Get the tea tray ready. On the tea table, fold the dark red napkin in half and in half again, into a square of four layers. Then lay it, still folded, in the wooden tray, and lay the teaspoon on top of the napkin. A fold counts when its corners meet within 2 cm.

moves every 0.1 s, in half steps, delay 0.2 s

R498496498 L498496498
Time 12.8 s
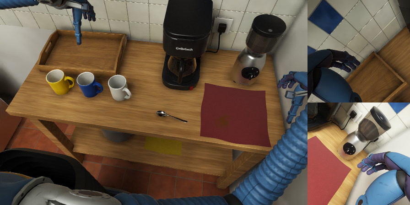C556 R602647350500600500518500598116t515473639i523611642m506611642r489611637e558694274 L432627420500600500482500402116t515527639i523389642m506389642r490388637e305597405

hold
R496500502500504500500e500500492
R492506508498510500500e504500482
R490514514496516500500e506498472 L496498498
R488522520496520498500e508496462
R484530526496524498500e510494452
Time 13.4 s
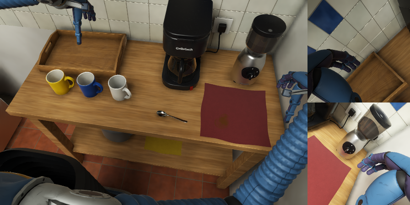C556 R601649351500600499523501597116t515473639i523611642m506611642r489611637e558694272 L432627420500600500482500402116t515527639i523389642m506389642r490388637e305597405

R480540528496528498500e513490442
R506478474502494500500e498500510 L500490486
R504482472 L502486480
R500494486502498500500 L500494488
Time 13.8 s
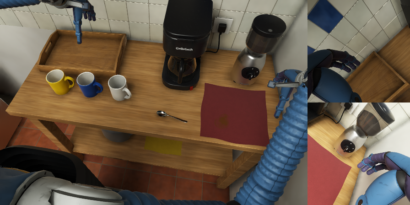C556 R600652356500600497531503595116t515473639i523611642m506611642r489612637e560693267 L432628422500600499482499402116t515527639i523389642m506389642r490388637e305597406

R498506500 L494500498
hold
R496492494e496504514
R496492494502500500500e490508526
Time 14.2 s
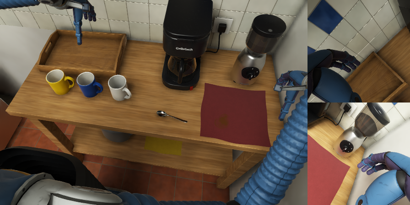C556 R600649353500600498530501595116t515473639i523611642m506611642r489612637e559693267 L432628421500600500482500402116t515527639i523389642m506389642r490388637e305597405

R498490500e486510534 L496494498
R496498510e486508532 L494500508
R496498516e494502520
Re498500506
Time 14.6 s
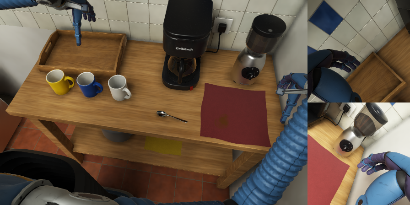C556 R600649351500600500530500595116t515473639i523611642m506611642r489612637e557695270 L432627419500600500482500402116t515527639i523389642m506389642r490388637e306597405

hold
R498494492
R498496496
R498494498
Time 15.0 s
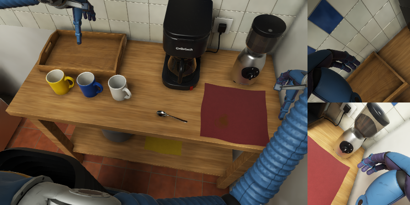C556 R600649353500600499530501595116t515473639i523611642m506611642r489612637e557695273 L432627421500600500482500402116t515527639i523389642m506389642r490388637e305597405

R498488504500502498500
R500482510502504496500e512488494 L496498500
R500476516502506496500e520480488
R500472518504508496500e524474486
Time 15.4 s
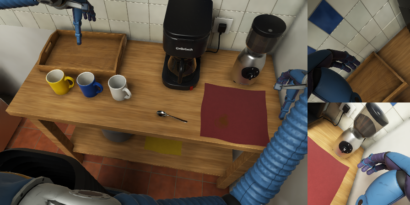C556 R600648354501600499531500595116t515473639i523611642m506611642r489612637e557694274 L432627420500600500482500402116t515527639i523389642m506389642r490388637e305597405

R500466524504508494500e528470486
R502462530506510492500e532464484
R502458534506510490500e534458484
R500456538508512490500e536452482
